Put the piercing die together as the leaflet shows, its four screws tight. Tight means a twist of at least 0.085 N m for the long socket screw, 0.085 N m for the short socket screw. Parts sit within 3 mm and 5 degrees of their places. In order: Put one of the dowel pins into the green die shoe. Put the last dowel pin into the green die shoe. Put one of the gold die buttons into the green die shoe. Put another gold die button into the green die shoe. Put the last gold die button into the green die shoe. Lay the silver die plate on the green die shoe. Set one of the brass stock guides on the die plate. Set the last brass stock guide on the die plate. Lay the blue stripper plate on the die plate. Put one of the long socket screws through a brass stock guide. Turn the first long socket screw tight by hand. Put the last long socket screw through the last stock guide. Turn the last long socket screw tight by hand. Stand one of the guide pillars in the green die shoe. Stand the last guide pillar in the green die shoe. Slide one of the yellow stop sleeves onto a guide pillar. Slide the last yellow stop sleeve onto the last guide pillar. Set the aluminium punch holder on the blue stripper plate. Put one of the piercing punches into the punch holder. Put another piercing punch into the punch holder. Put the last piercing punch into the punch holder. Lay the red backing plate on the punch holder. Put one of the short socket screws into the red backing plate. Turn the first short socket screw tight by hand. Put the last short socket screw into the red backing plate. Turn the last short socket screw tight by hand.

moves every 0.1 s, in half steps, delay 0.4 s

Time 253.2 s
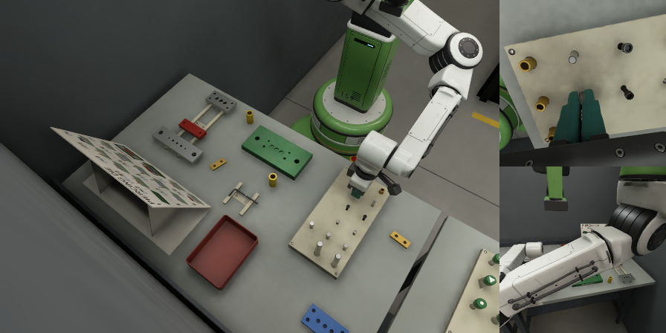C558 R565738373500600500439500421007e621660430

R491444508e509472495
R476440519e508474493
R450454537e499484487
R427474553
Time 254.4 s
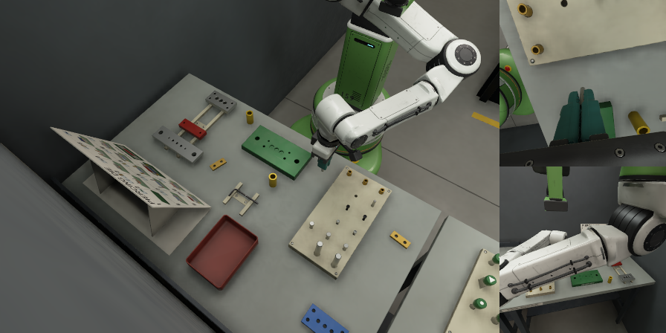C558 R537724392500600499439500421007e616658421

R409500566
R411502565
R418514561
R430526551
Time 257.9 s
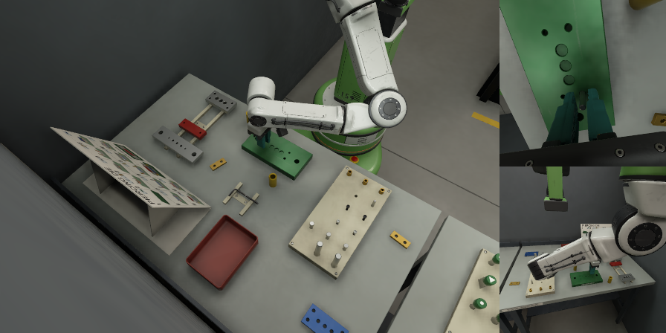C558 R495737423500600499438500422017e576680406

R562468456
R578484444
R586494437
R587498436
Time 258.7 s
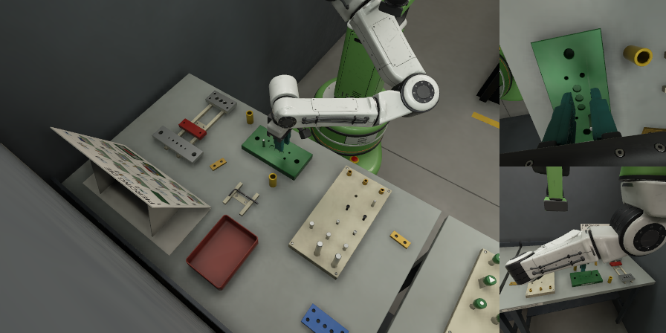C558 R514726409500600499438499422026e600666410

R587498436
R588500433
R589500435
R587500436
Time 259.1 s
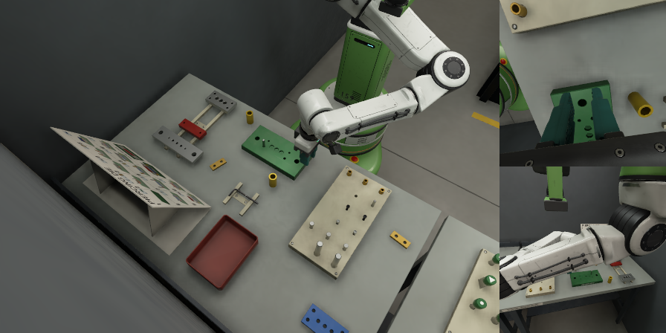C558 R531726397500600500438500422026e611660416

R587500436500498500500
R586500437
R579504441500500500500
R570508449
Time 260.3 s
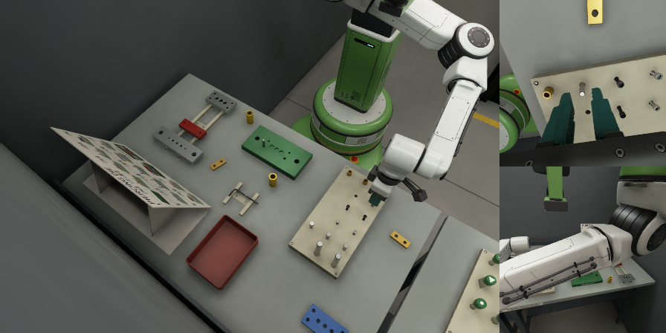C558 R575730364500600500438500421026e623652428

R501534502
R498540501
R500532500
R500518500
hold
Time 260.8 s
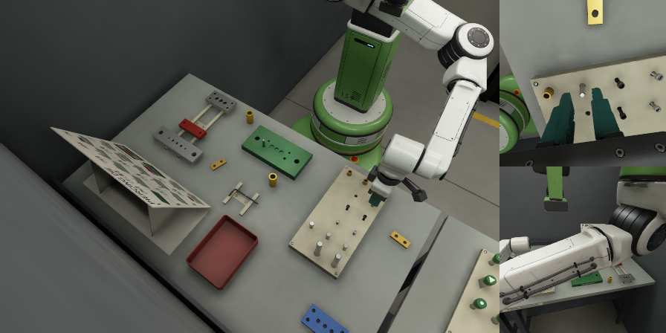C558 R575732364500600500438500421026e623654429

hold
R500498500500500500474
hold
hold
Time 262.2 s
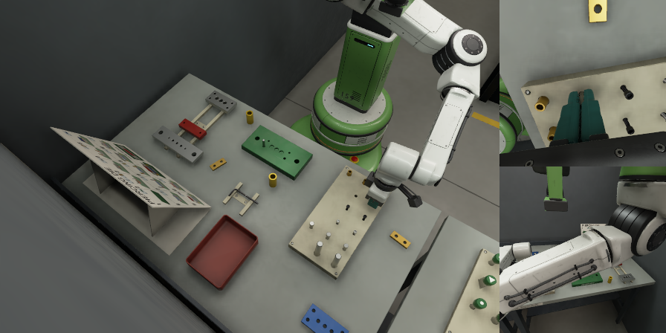C558 R575738364500600500438500421007e622657428

R463452527e507472496
R438470544
R422486556
R414496563
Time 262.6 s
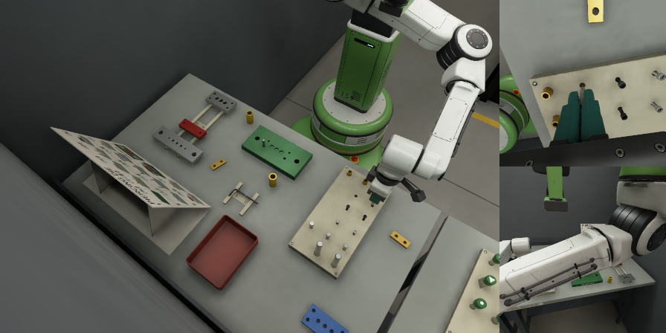C558 R574728365500600500438500421007e624651429

R411500565
R411500565
R411500565
R413498564e463520462
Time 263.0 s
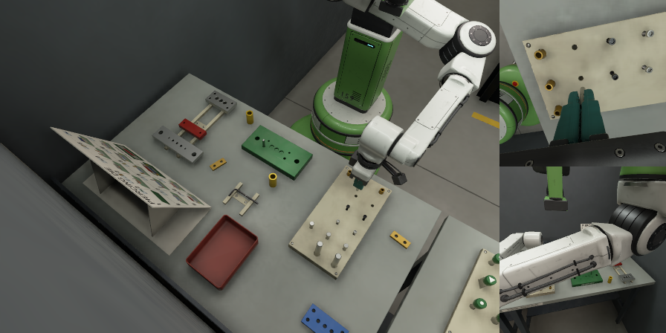C558 R559724376500600500438500421007e623651427

R413498564
R411500565
R411502565
R413506561
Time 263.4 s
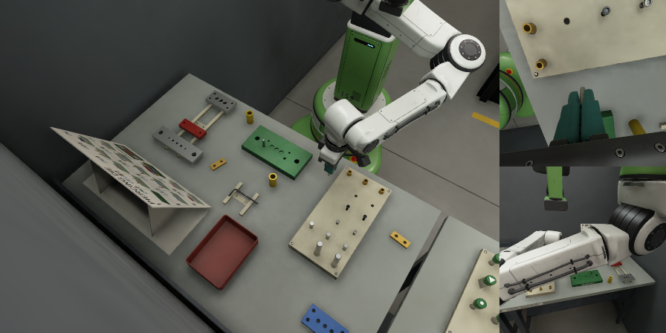C558 R540724390500600500438500421007e616656420

R425520554
R441534542
R464536526
R484530512
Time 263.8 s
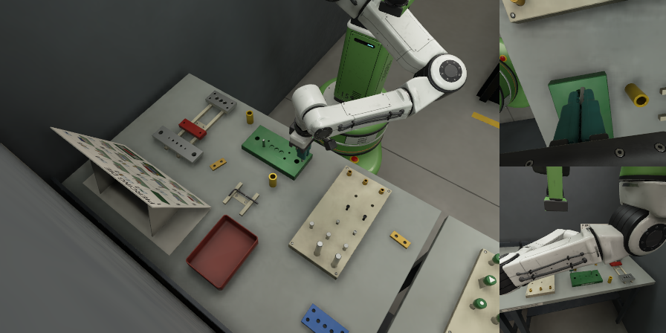C558 R520724404500600500438500421007e603663411

R498518504
hold
hold
hold
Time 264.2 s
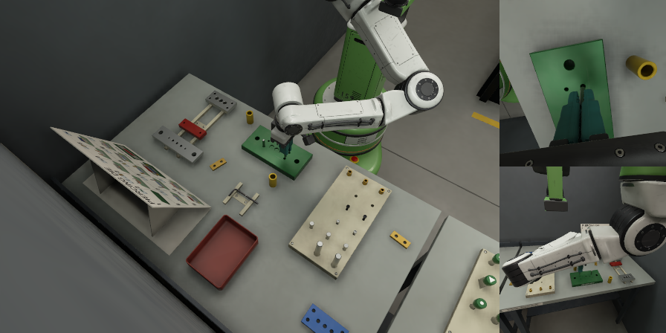C558 R512731409500600500438500421007e595669408

R500500500
R500502500
R500504500
R500506500
R500506500
R500506500
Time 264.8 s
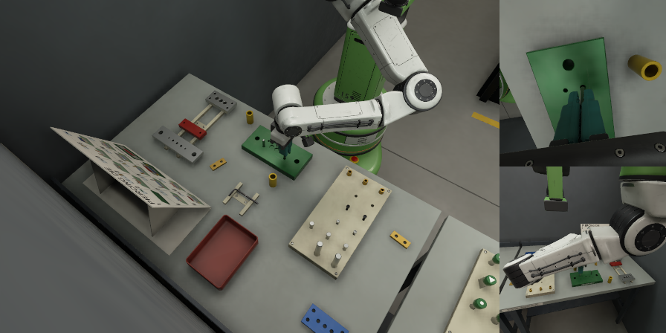C558 R512733410500600500438500421007e595670409

R500504500
R500502500
hold
R500500500
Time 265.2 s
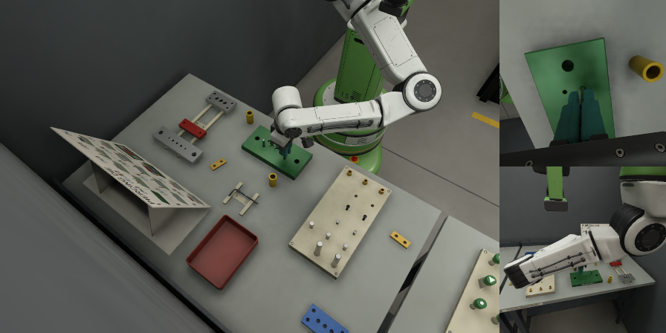C558 R512734410500600500438500421007e595671409

hold
R500504500
R500510500
R500512500
R500510500
R500508500499500498510
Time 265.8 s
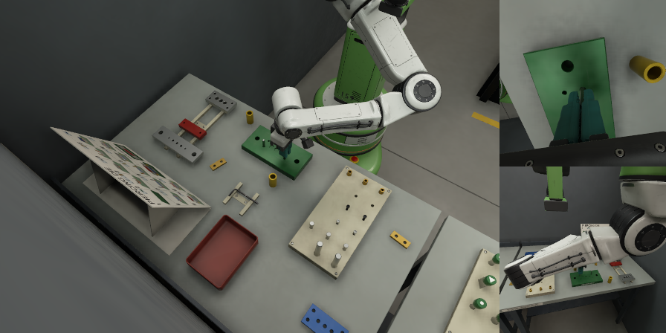C558 R512734410500600500438500421007e595671409

hold
hold
hold
hold
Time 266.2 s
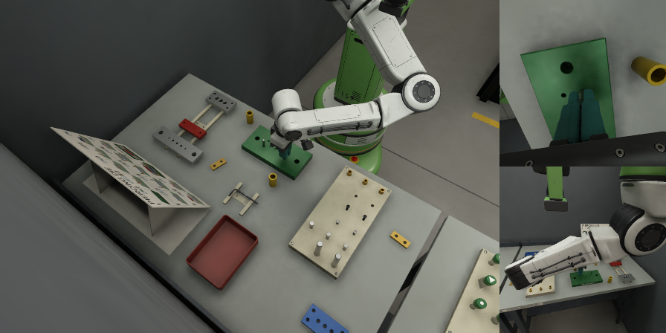C558 R512737410500600500438500421007e595672410

hold
R500488500
R500470500
R510460497
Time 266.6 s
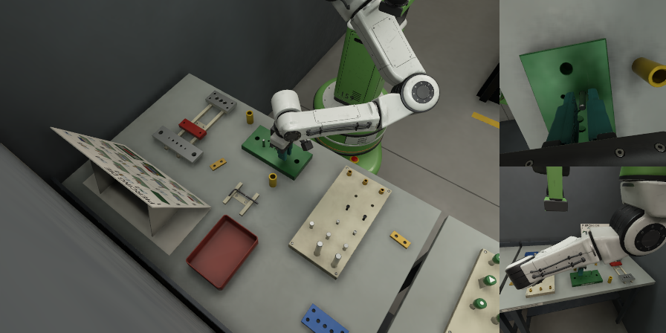C558 R512737410501600500438500421017e594672409

R527460491
R554470481500500500515
R583486471
R601498465
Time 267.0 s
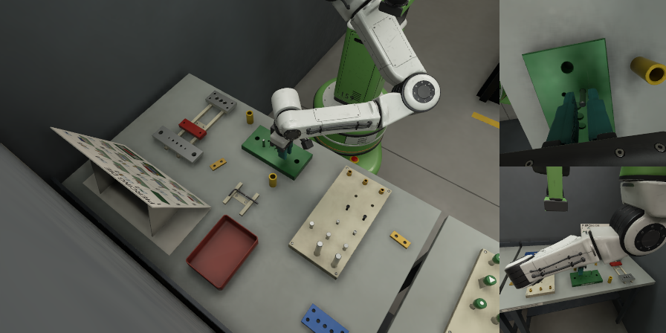C558 R512734410501600500438500421017e594671409

R607502464
R607504464
R606504462
R601506463
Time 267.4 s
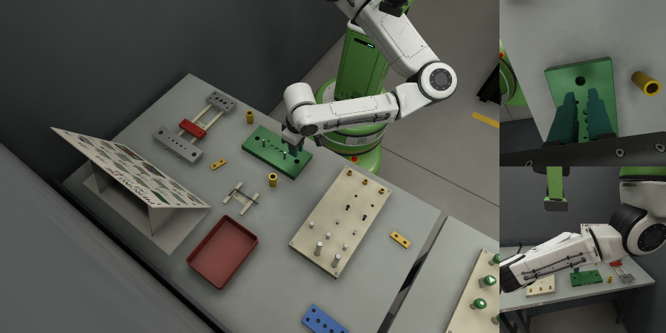C558 R523728406501600500438500421017e605664413

R594510467
R573516475
R545522485
R519518493
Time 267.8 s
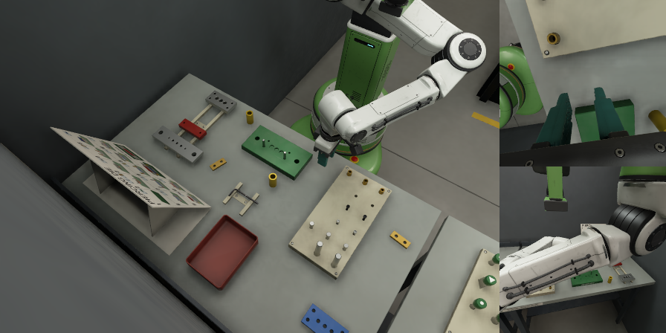C558 R546729398500600500438500421032e621655427

R508508498
R502502499
hold
hold
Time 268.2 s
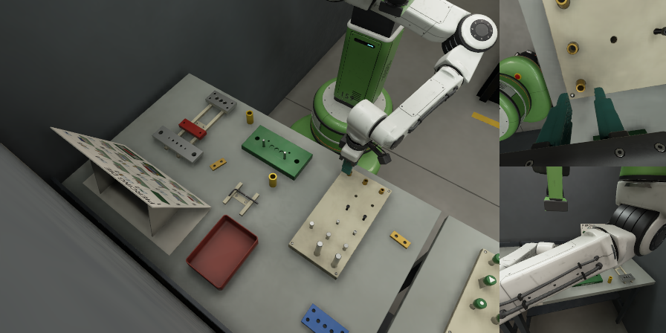C558 R562733392500600500438500421032e628652436

hold
R498514501
R498528501
R500532500501500502500
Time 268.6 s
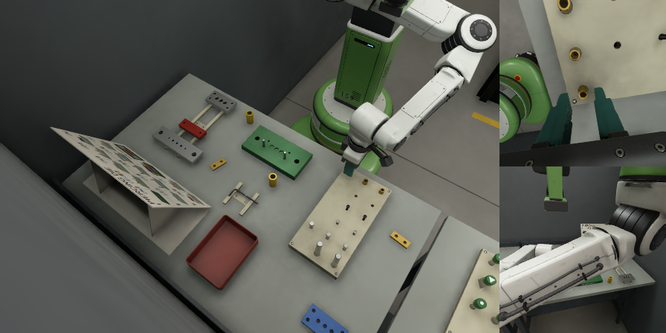C558 R562734392501600500438500421032e628652436

R500526500
R501516502
hold
R500500500
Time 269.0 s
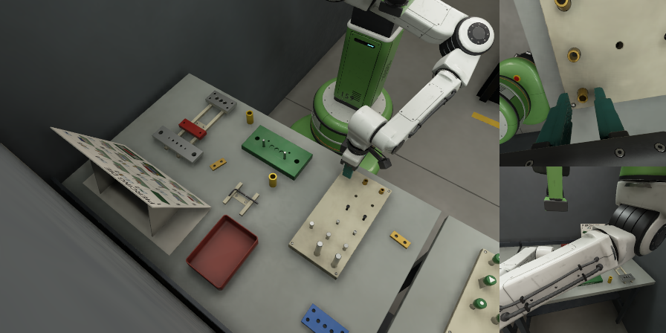C558 R562738392500600500438500421032e627654436

R500498500498500501468
hold
hold
hold
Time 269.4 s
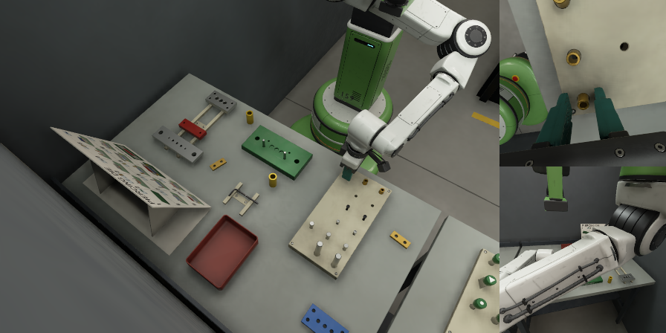C558 R562741392500600500438500421032e627656437

hold
hold
R500498500
R498482501
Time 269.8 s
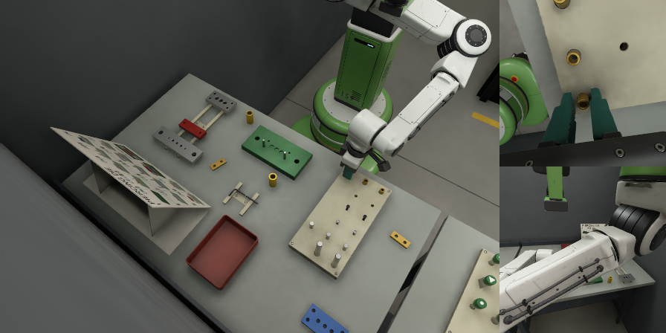C558 R562741392499600500438499421014e627656437

R497466502
R482454509
R462452518
R437464531
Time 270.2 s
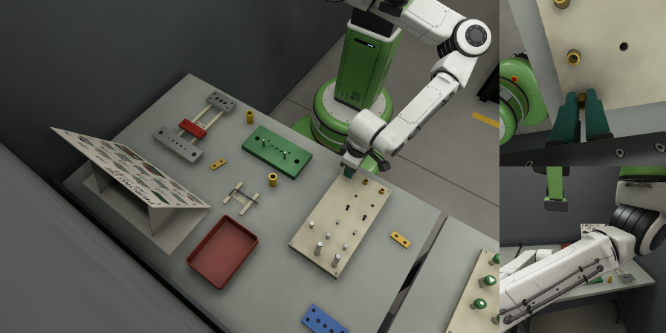C558 R562739392499600499438499421013e627655437

R418480542
R407492547
R405496548
R405496548
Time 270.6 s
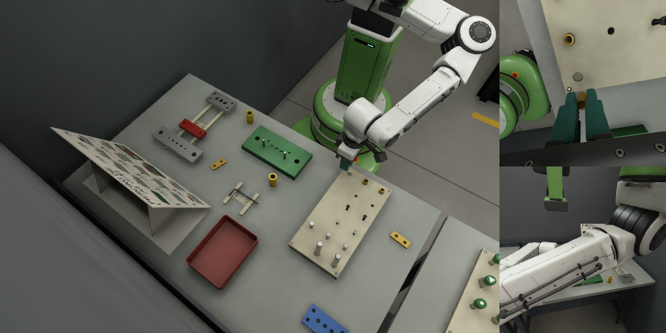C558 R557731395499600499438499421013e627652435

R405496548
R407498547
R408500548
R406502549
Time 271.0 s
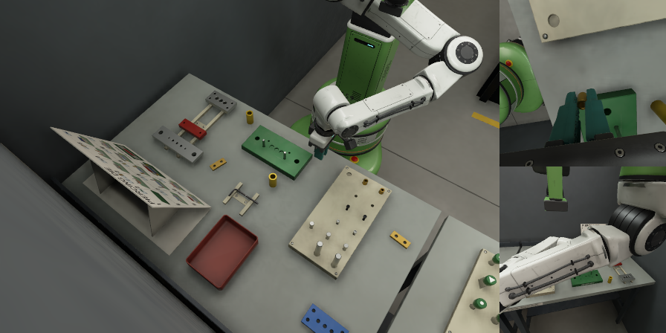C558 R537729405499600499438499421013e619658425

R408508546e402554465
R427526537
R446540527
R472540515
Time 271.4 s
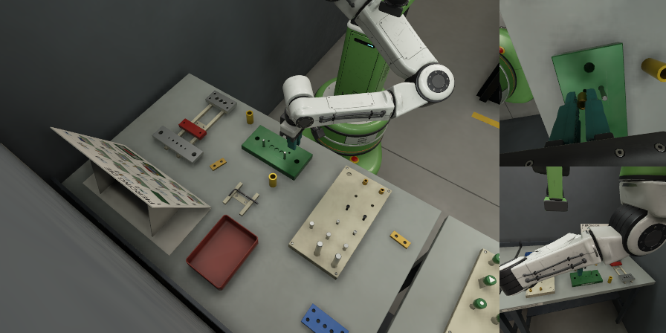C558 R517729415500600500438499421013e602667413

R488532507
R498516501
R500504500
hold
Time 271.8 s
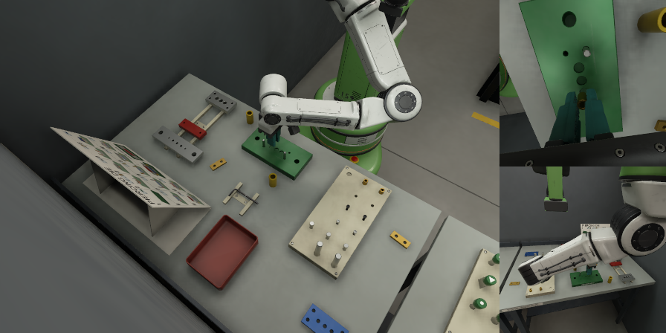C558 R502735422500600500438500421013e585678408

hold
R500502500
R500504500502500499500
R500506500
R500506500
R501506502
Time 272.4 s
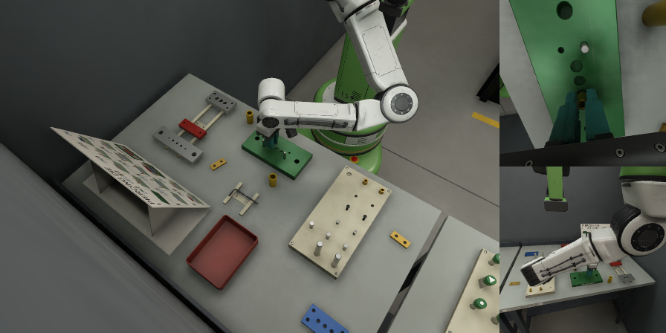C558 R502738422499600500438499421013e584679409

R501506502
R500506500
hold
hold
